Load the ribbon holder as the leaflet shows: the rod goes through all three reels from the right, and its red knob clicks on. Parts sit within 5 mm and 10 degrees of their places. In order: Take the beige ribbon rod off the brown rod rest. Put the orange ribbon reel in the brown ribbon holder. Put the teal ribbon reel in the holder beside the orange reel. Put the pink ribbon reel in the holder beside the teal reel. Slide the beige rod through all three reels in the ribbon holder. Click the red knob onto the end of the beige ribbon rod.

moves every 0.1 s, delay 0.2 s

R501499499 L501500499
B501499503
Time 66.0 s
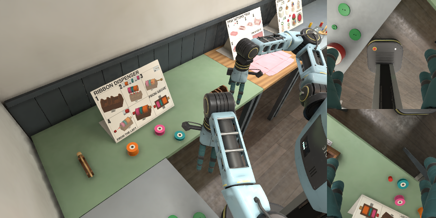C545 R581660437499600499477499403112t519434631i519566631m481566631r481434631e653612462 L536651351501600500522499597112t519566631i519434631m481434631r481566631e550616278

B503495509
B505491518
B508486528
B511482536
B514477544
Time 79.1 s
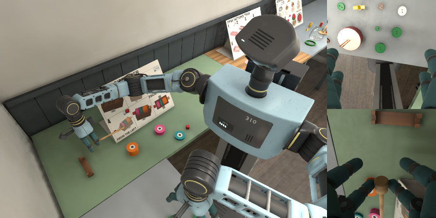C545 R420689385516598494430516569048t519467631i519532631m481516634r481483634e467651440 L518651303500600501425500566112t519566631i519434631m481434631r481566631e589616281

R536482496499453501500e500486509
R536483498499454502500
R536483501499454502500
R536483502498453501500
R536484503499453501500
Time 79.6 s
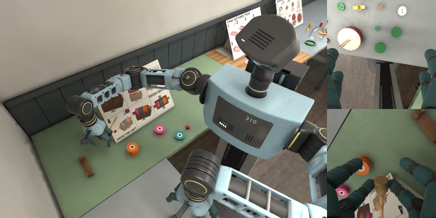C545 R436681384512599505401512503048t519467631i519532631m481516634r481483634e467643446 L518651303500600501425500566112t519566631i519434631m481434631r481566631e589616281

R535484504499453501500
R534483506499454502500
R533483507498454501500
R532483508498454500500
R531483509498453499500
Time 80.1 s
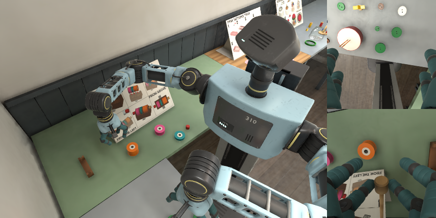C545 R450674386504600509421508440048t519467631i519532631m481516634r481483634e469639452 L518651303500600501425500566112t519566631i519434631m481434631r481566631e589616281

R529483511498453499500
R528483512498453498500
R527482513498454498500
R526482513497454498500
R525482513497454498500
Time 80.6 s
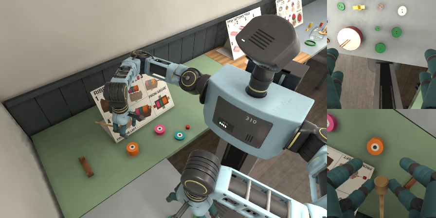C545 R461668390499600507470507405048t519467631i519532631m481516634r481483634e472632458 L518651303500600501425500566112t519566631i519434631m481434631r481566631e589616281

R524482513497453498500
R522483513498453498500
R520483513498454498500
R517485513498458498500
R515486512498462498500
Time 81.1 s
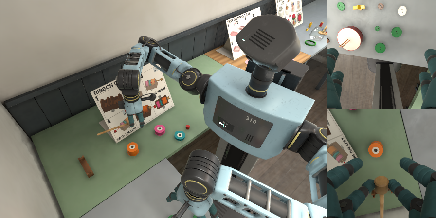C545 R470661396498600502536503407048t519467631i519532631m481516634r481483634e480621467 L518651303500600501425500566112t519566631i519434631m481434631r481566631e589616281

R511490510498471498500
R507493508499480499500
hold
hold
hold
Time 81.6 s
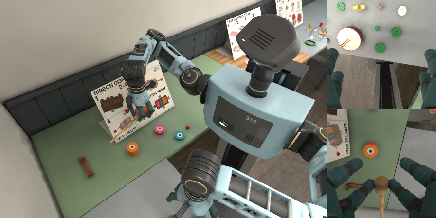C545 R475656400499600499574500432048t519467631i519532631m481516634r481483634e488616473 L518651303500600501425499566112t519566631i519434631m481434631r481566631e589616281

hold
R501499500500500500500
B499500497
B498500491
R502500501 B497499485
B496499478
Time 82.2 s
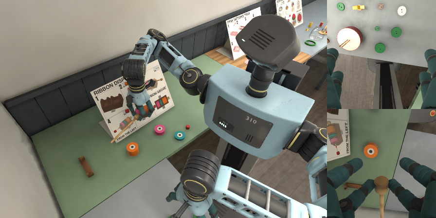C545 R475656401500600499574500433048t519467631i519532631m481516634r481483634e489616474 L518651304500600501426499567112t519566631i519434631m481434631r481566631e588616281

B494499472
B493499466
B492499460
B491499454
B490499449
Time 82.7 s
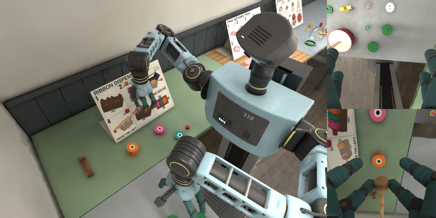C545 R478656415500600499567500426048t519467631i519532631m481516634r481483634e498616484 L511651314500600501433500574112t519566631i519434631m481434631r481566631e580616283

B489499444
B487499439
B486498435
B486498431
B486499428
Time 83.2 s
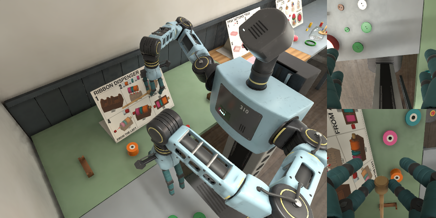C545 R488656441500600499550500414048t519467631i519532631m481516634r481483634e521616504 L499651335500600501450500586112t519566631i519434631m481434631r481566631e561616291

B485499424
B484498421
B483498419
B483498418
B483499416
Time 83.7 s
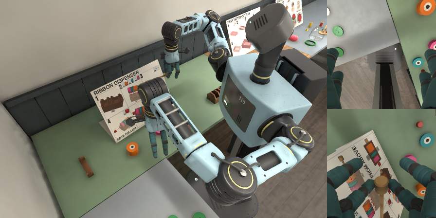C545 R511656473499600500524500403048t519467631i519532631m481516634r481483634e559616524 L492651368501600501476499597112t519566631i519434631m481434631r481566631e539616308

B483499415
B483498415
B483498415
B483499415
B483499416
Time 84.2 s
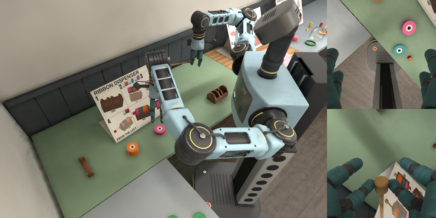C545 R550656501499600500489500401048t519467631i519532631m481516634r481483634e618616532 L495651410501600500511500599112t519566631i519434631m481434631r481566631e518616339

B483498419
B483498421
B484498423
B485499426
B486499429
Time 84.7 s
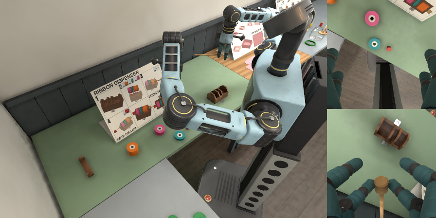C545 R590656514499600500459500409048t519467631i519532631m481516634r481483634e664616522 L511651443501600500541500591112t519566631i519434631m481434631r481566631e511616369

B487499433
B488498437
B488498442
B489499447
B490499453
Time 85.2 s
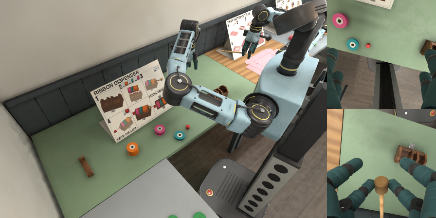C545 R624656515499600500438500421048t519467631i519532631m481516634r481483634e698616505 L529651465501600500562500578112t519566631i519434631m481434631r481566631e511616394

B491499458
B493499463
B494499469
B495499476
B496500482
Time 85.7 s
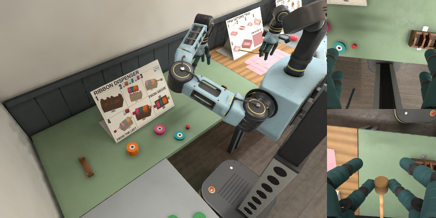C545 R643656511499600500427500431048t519467631i519532631m481516634r481483634e714616492 L543651476501600500573500569112t519566631i519434631m481434631r481566631e514616406

B498500488
hold
hold
hold
hold
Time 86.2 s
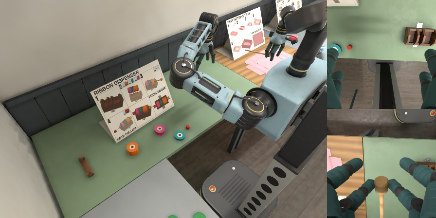C545 R650656509499600500424500435048t519467631i519532631m481516634r481483634e720616486 L548651479501600500576500565112t519566631i519434631m481434631r481566631e516616412

hold
L497501495501499501500t500497500i500504500m500504500r500496500
L492504491502496502500t500495500i500505500m500505500r500495500e495495490
L482510483503492504500t500495500i500505500m500505500r500495500e488494476
L472515474505487507500t500495500i500505500m500505500r500495500e483496465
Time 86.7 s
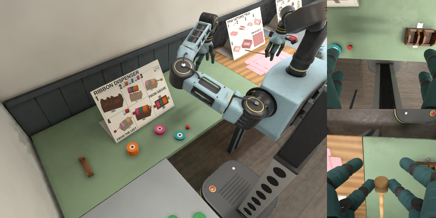C545 R650656509499600500424500435048t519467631i519532631m481516634r481483634e720616486 L547651478500600500575500566112t519564631i519436631m481436631r481564631e516616412

L462520464507482510500t500497501i500504501m500504501r500496501
L455524456508478512500t500488502i500519503m500519503r500481503
L451527452509476513500t500496500i500506501m500506501r500494501
L450529450509475514500t500489501i500517502m500517502r500483502
L449530451508474515500t500505499i500492498m500492498r500508498
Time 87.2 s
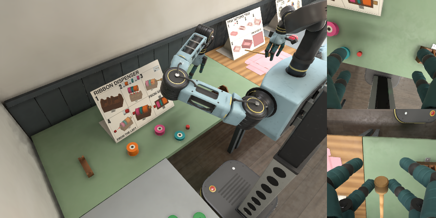C545 R649656509499600500424500435048t519467631i519532631m481516634r481483634e720616486 L533659466487599508558501581088t519553633i519449633m481449633r481551633e508616396

L449531451506474515500t500506499
L450531451504474516500
L451531451503474517500
L451531452502474518500i500498499m500498499
L451531453501473518500
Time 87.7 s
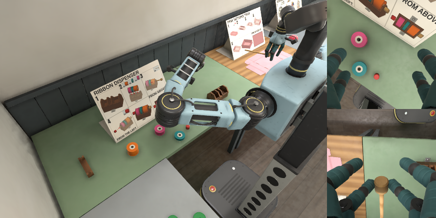C545 R649656509499600500424500435048t519467631i519532631m481516634r481483634e720616486 L509673444460591508521500598097t519557631i519444632m481444632r481557632e504624368

L451532453500473518500e505512477
L451533453498473518500
L450533453497474518500
L450532454495474518500
L451533455494474517500
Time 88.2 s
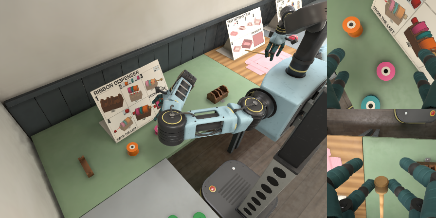C545 R649656509499600500424500435048t519467631i519532631m481516634r481483634e720617486 L487686424439579488482501598098t519557631i519443631m481443631r481557631e506630357

L451532456493474517500
L453532458493475516500
L457532462493478515500
L466530469494483512500
L475526476496488509500
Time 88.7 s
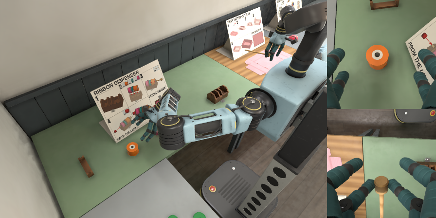C545 R649656509499600500424500435048t519467631i519532631m481516634r481483634e720617486 L467700406433562458447501585098t519557631i519443631m481443631r481557631e505636359

L485519485
L492512492e499502507
L496506497500499501500
hold
hold
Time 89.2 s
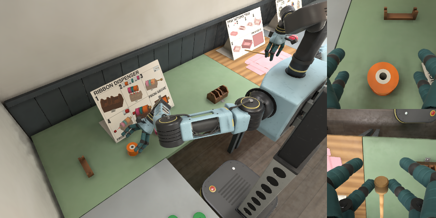C545 R649656509499600500424500435048t519467631i519532631m481516634r481483634e720617486 L460707400434555449439499579098t519557631i519443631m481443631r481557631e505639362

hold
L501499499
hold
L501501499
L500504499
L499510499
L498517499
L498521499
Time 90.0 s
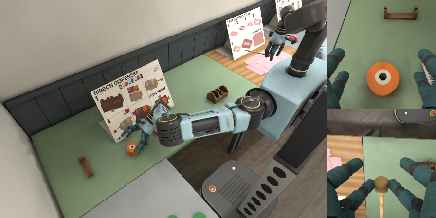C545 R649656509499600500424500435048t519467631i519532631m481516634r481483634e720616486 L459709399434555449438499579098t519557631i519443631m481443631r481557631e505639364

L497522499
L498519498
L499513498
L500507498
L500503499
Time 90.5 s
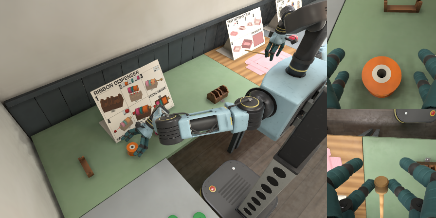C545 R649656509499600500424500435048t519467631i519532631m481516634r481483634e720616486 L458716399434554448438499579098t519557631i519443631m481443631r481557631e505642367

hold
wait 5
L501499499
hold
hold
hold
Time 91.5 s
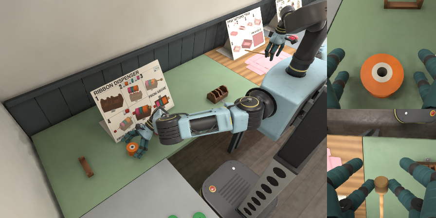C545 R649656509499600500424500435048t519467631i519532631m481516634r481483634e720616486 L458718399434555449438499579098t519557631i519443631m481443631r481557631e505642367

Lm500512501r500490501
Lm500519503r500481503
Lm500519502r500481502
Lm500517501r500481501
Lm500517500r500482500
Lm500515500r500484499
Lm500516499r500483498
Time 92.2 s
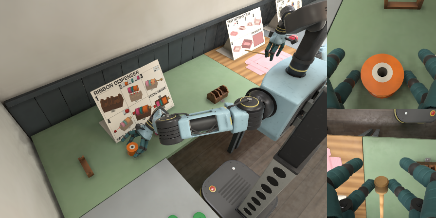C545 R649656509499600500424500435048t519467631i519532631m481516634r481483634e720616486 L458718399434555449438499579098t519557631i519443631m481464633r481536634e505642367

Lm500517497r500482497
Lm500517497
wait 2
L501496500
L502491500
L507484504501500498500
L513480510503500496500
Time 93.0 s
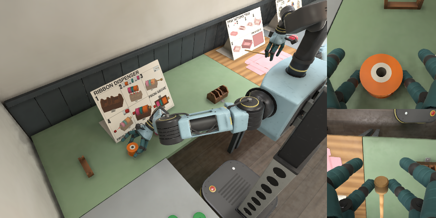C545 R649656509499600500424500435048t519467631i519532631m481516634r481483634e720616486 L458718399434555449438499579098t519557631i519443631m481466634r481534634e505642367

L525479519505500494500
L536482528507500491500
L546485536508500489500
L552488541510500487500
L555490544511500486500e497495520
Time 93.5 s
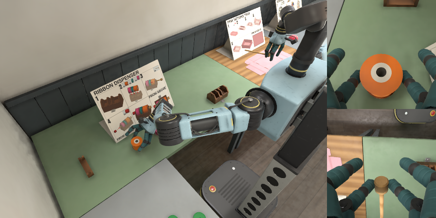C545 R649656509499600500424500435048t519467631i519532631m481516634r481483634e720616486 L465711405437561452439499579098t519557631i519443631m481466634r481534634e505639365

L556491545511499486500
L556491545511499485500
L556491545511499485500
L557491545511500485500
L557492545511500485500
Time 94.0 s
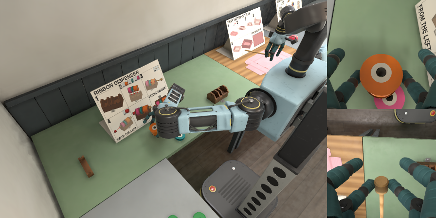C545 R649656509499600500424500435048t519467631i519532631m481516634r481483634e720617486 L488707423450578463438499579098t519557631i519443631m481466634r481534634e504638373

L558492545511500485500
L558492545511500485500
L558493545512500485500
L558493545512500485500e507503532
L558493545512499485500
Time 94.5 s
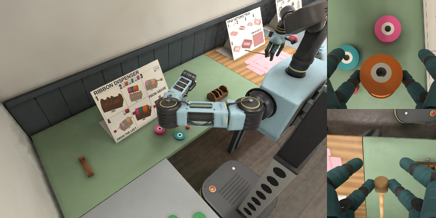C545 R649656509499600500424500435048t519467631i519532631m481516634r481483634e720617486 L512704442468592476438499579098t519557631i519443631m481466634r481534634e504639385

L558493546512499485500
L558494546512500485500
L558494545512500485500
L558494545512500484500
L559494545512500484500
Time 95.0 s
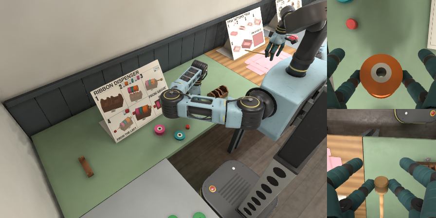C545 R649656509499600500424500435048t519467631i519532631m481516634r481483634e720616486 L536702462488599491438499578098t519557631i519443631m481466634r481534634e508641399

L559494545512500485500
L559494546512500485500
L559494546512500485500
L558494545512500485500
L554497542512499486500
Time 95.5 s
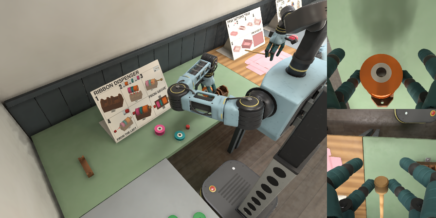C545 R649656509499600500424500435048t519467631i519532631m481516634r481483634e720616486 L561699482509599507438500579098t519557631i519443631m481466634r481534634e516646413

L548501537511499488500
L536506528509499491500
L524510518506500493500
L513511509504500496500
L506510503
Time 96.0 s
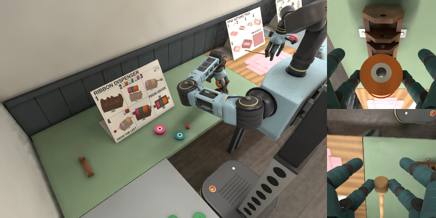C545 R650656509499600500424500435048t519467631i519532631m481516634r481483634e720616486 L584699500527594521438500578098t519557631i519443631m481466634r481534634e528651425

L502506500
hold
hold
hold
hold
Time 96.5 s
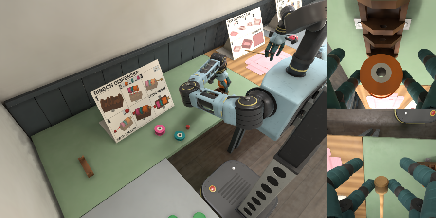C545 R649656509499600500424500435048t519467631i519532631m481516634r481483634e720616486 L586702502529593524438500578098t519557631i519443631m481466634r481534634e529653425

hold
hold
L499499498
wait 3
L500500499
L500501500
L501503500501500499500
L501504501
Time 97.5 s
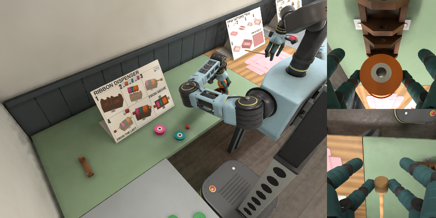C545 R649656509499600500424500435048t519467631i519532631m481516634r481483634e720616486 L586702502529593524438500578098t519557631i519443631m481466634r481534634e529653424

L501506501
L501507501
L502507502
L502505502
L503504501501500499500
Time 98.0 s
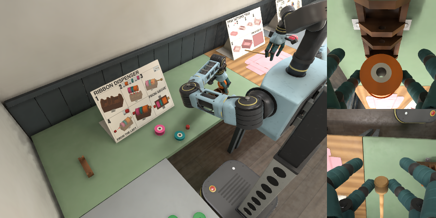C545 R649656509499600500424500435048t519467631i519532631m481516634r481483634e720616486 L587704503530592524438500578098t519557631i519443631m481466634r481534634e529654425

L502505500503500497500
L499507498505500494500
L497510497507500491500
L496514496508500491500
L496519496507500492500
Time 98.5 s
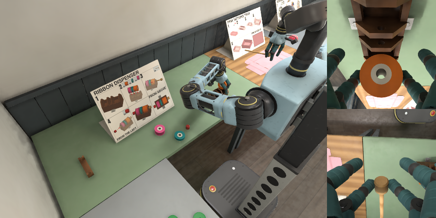C545 R649656509499600500424500435048t519467631i519532631m481516634r481483634e720616486 L587707504533591526438500578098t519557631i519443631m481466634r481534634e530656424

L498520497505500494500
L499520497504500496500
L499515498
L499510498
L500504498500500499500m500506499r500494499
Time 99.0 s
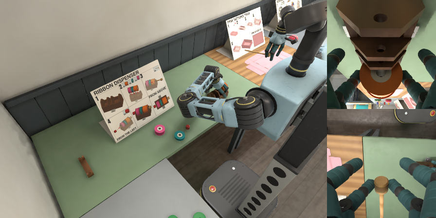C545 R649656509499600500424500435048t519467631i519532631m481516634r481483634e720616486 L586714503542584534438499578098t519557631i519443631m481467634r481532634e527663417

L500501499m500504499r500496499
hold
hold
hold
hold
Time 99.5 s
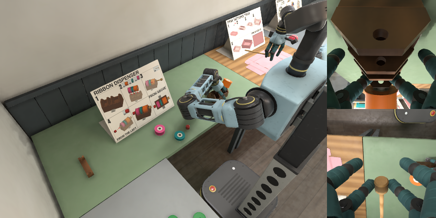C545 R649656509499600500424500435048t519467631i519532631m481516634r481483634e720616486 L586717503543583535438500578098t519557631i519443631m481483631r481516631e527664416

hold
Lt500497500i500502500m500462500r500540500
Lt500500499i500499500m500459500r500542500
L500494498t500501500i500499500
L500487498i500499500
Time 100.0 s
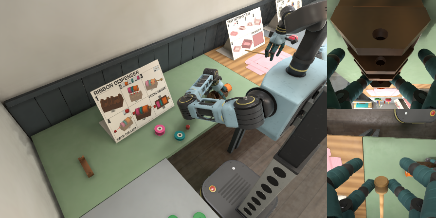C545 R649656509499600500424500435048t519467631i519532631m481516634r481483634e720616486 L586717503543583535438500578097t519557631i519443631m481477632r481522632e527664416

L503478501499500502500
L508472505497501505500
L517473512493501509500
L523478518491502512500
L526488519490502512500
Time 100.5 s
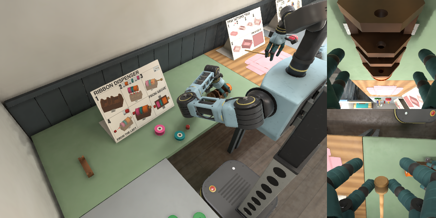C545 R649656509499600500424500435048t519467631i519532631m481516634r481483634e720616486 L587711504542585534438499579099t519558631i519442631m481443631r481557631e527661418

L523498517492501511500
L516504510495500508500
L508505505
hold
L500502499500500500500
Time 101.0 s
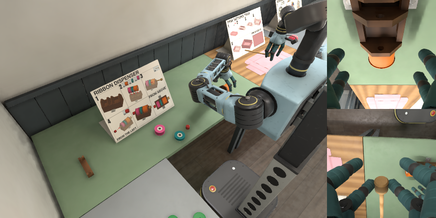C545 R650657509499600500424500435048t519467631i519532631m481516634r481483634e720616486 L596707511528594521440500580099t519558631i519442631m481443631r481557631e542653434

hold
hold
hold
hold
L500502498
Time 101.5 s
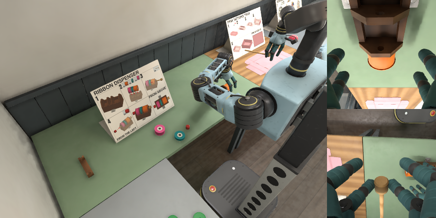C545 R649656509499600500424500435048t519467631i519532631m481516634r481483634e720616486 L597708511527594521440500580099t519558631i519442631m481443631r481557631e543653434

L499506498
L499513497500499500500
L498519497
L498521497501498501500
L499521498
L500519498
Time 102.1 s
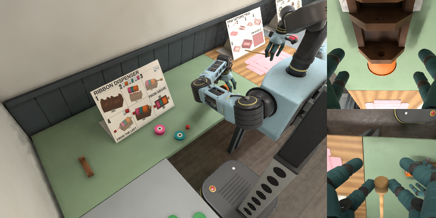C545 R649656509499600500424500435048t519467631i519532631m481516634r481483634e720616486 L596712511527594521439500579099t519558631i519442631m481443631r481557631e543655433

L501516499500500500500
L501512499
L500508499
L500504498
hold
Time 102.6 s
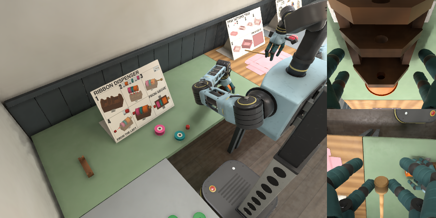C545 R649656509499600500424500435048t519467631i519532631m481516634r481483634e720616486 L596720511527594521438499579099t519558631i519442631m481443631r481557631e544658433

hold
hold
Lm500508500r500492500
Lm500519502r500481502
Lm500519502r500481502
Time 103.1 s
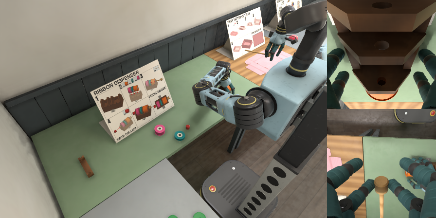C545 R649656509499600500424500435048t519467631i519532631m481516634r481483634e720616486 L596721510526594521438499579099t519558631i519442631m481443631r481557631e545659432

Lm500516501r500484501
Lm500515501r500485501
Lm500514500r500486500
Lm500513500r500487500
Lm500515499r500485499
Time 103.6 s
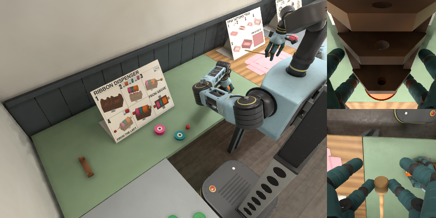C545 R649656509499600500424500435048t519467631i519532631m481516634r481483634e720616486 L596721510527594522438499579099t519558631i519442631m481465634r481535634e545659432

L500500499
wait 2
L500496499
L501491500500500499500
L504480503501501497500
L507470506501501493500
L510461511501502489500
L510457513500502486500
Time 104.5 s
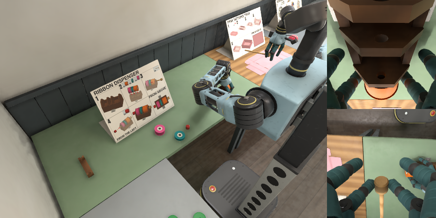C545 R649657509499600500424500435048t519467631i519532631m481516634r481483634e720616486 L597719511528594522439500579099t519558631i519442631m481465634r481534634e544658433

L499460512499501490500
L484466506498498497500
L468475495495496507500
L460482484493495514500
L466488474492497519500
